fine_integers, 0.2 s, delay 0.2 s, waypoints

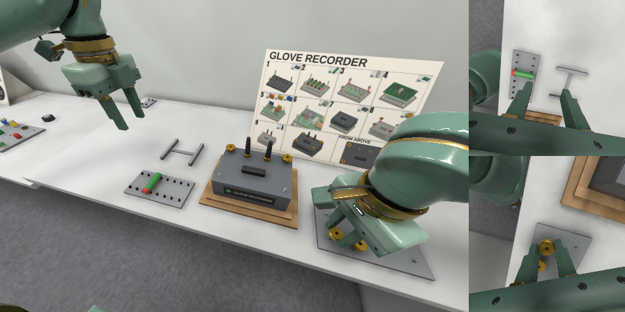R 398 -143 864, 0 0 -100, 87 50 0, 25. L 479 342 992, 0 0 -100, 100 0 0, 45. Base. Camera 235 22 1186, 68 19 -70, 27 -96 0
39823,-14345,86439,-15729,-27184,-21,2472,47906,34184,99218,-22221,-22180,15,4467,0,0,0

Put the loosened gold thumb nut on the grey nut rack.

39877,-14463,85817,-15726,-27185,-21,1892,47918,34143,99169,-22132,-22252,-18,4467,21,-18,2
